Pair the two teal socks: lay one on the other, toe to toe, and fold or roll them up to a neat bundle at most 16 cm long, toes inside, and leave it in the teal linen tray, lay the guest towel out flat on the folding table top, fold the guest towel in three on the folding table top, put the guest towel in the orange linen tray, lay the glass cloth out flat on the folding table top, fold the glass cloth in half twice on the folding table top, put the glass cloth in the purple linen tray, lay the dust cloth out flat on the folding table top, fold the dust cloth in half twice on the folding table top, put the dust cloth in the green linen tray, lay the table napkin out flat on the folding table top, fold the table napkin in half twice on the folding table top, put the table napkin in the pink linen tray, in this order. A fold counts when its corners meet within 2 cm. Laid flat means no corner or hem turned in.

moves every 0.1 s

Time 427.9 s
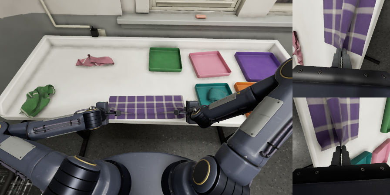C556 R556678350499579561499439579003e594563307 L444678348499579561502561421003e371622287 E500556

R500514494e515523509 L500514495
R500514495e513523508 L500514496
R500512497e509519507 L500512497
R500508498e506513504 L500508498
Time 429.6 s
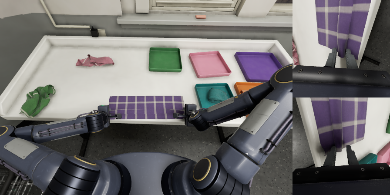C556 R556685350499579561499439579026e600573310 L444685348499579562502562421026e371627287 E500556

hold
hold
hold
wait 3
R500491491500500500504 L500491492500500500505
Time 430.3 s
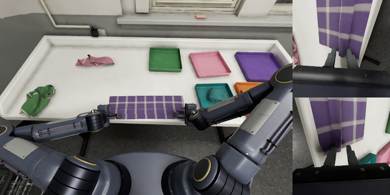C556 R556684350499579561499439579026e600573310 L444684348499579562502562421026e371626287 E500556

R500483484500501500506 L500484485499500500507
R500480484499504501500 L501480484498496499500
R500483490498508503513 L502482490497492497510
R498486498496512504500 L504485498496487495500e507501516
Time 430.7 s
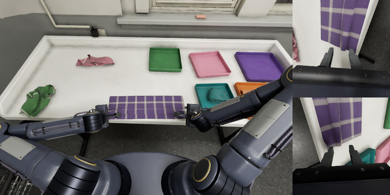C556 R556677345502580560507440580039e598565305 L444677343497581559509559420039e371621288 E500556

R495489503494516505507 L506489503495484495507e511506523
R492490507494517506500 L508491506494483494500e515507528
R491491509494518506507 L510491508494483494507e516504529
R489493509494518506500 L511492509494483494500e518505529
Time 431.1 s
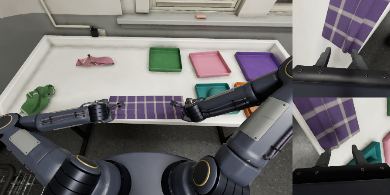C556 R553673348509586551531449580053e591559304 L448673346491586551534550420053e376623298 E500556

R488492510494518506507 L513492511494483494507e520505529
R487494510494517506500 L513495511494483494500e520504527
R487495510494517506508 L513495511494483494507e519495525
R487497510494517506500e488500509 L514496511494483494500e518487524
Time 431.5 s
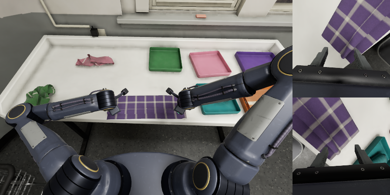C556 R547670352513590541555459573068e585556306 L453670351487591540557539428067e384623309 E500556

R487497510494518506507 L514495511494482494508e518483522
R488498508494517506500 L512497509495483495500e516490517
R488499507494518506506 L511498508494483494506e514493514
R488498506494517506500 L511499507494483494500e514495513
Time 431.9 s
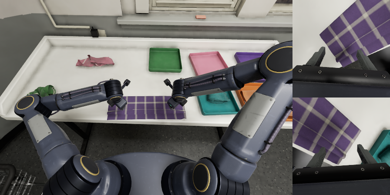C556 R542671356514595529575471560081e581558311 L458671355487595528576528441081e390620316 E500556

R488500505494517506506 L512500507494483494506e513495512
R488501505494517506500 L513500506495483494500
R487502505494518506506 L514501506495483494506
R487503505494518506500 L514503506494483494500
